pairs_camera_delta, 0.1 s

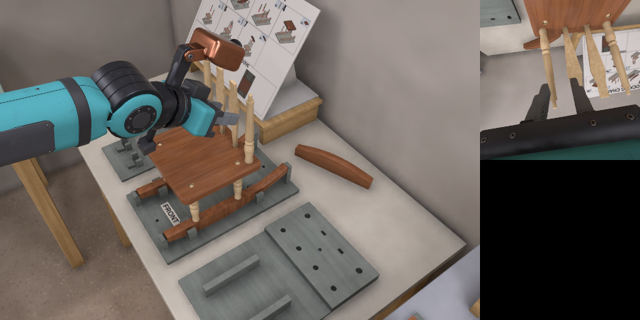R -30 -85 764, 58 -1 82, -70 -52 49, 34. Base. Camera 1514, 0 -68 -73

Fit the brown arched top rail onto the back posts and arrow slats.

position x=+8 y=+10 z=-8 rotation rx=+0.0 ry=-2.8 rz=-2.9
